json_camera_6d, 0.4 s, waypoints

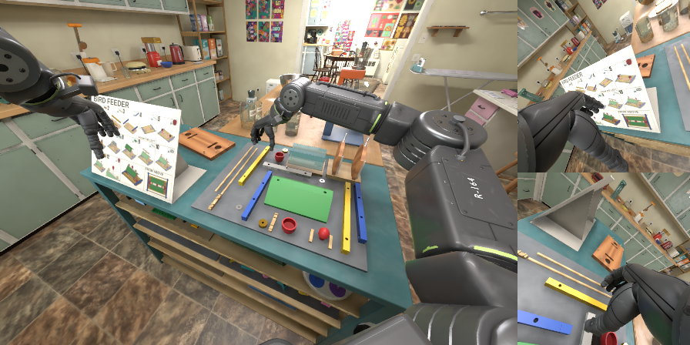R 14 -96 590, 0 77 64, -78 -40 48, 57, tips 13 4 105, 18 73 105, 3 74 106, -10 72 102, -23 76 91. L -335 -67 381, 0 77 64, 32 61 -73, 81, tips 13 10 103, 18 -89 104, 3 -90 105, -11 -90 102, -24 -88 86. Base. Head -18 40. Camera 451, 0 -77 -64
{"right": {"position": [0.014, -0.096, 0.590], "rotation": [-0.626, 0.503, -0.597, -0.780, -0.400, 0.482], "gripper": 0.057, "thumb": [0.013, 0.004, 0.105], "index": [0.018, 0.073, 0.105], "middle": [0.003, 0.074, 0.106], "ring": [-0.010, 0.072, 0.102], "little": [-0.023, 0.076, 0.091]}, "left": {"position": [-0.335, -0.067, 0.381], "rotation": [0.949, -0.202, 0.243, 0.316, 0.610, -0.727], "gripper": 0.081, "thumb": [0.013, 0.010, 0.103], "index": [0.018, -0.089, 0.104], "middle": [0.003, -0.090, 0.105], "ring": [-0.011, -0.090, 0.102], "little": [-0.024, -0.088, 0.086]}, "base": [0.000, 0.000, 0.000], "head": [-0.321, 0.696]}

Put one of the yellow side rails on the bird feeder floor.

{"right": {"position": [-0.016, -0.099, 0.636], "rotation": [-0.426, 0.586, -0.689, -0.905, -0.273, 0.326], "gripper": 0.044, "thumb": [0.013, 0.009, 0.105], "index": [0.018, 0.065, 0.105], "middle": [0.003, 0.066, 0.106], "ring": [-0.010, 0.064, 0.102], "little": [-0.023, 0.067, 0.092]}, "left": {"position": [-0.335, -0.067, 0.381], "rotation": [0.949, -0.203, 0.243, 0.316, 0.609, -0.727], "gripper": 0.081, "thumb": [0.013, 0.010, 0.103], "index": [0.018, -0.089, 0.104], "middle": [0.003, -0.090, 0.105], "ring": [-0.011, -0.090, 0.102], "little": [-0.024, -0.088, 0.086]}, "base": [0.000, 0.000, 0.000], "head": [-0.321, 0.696]}
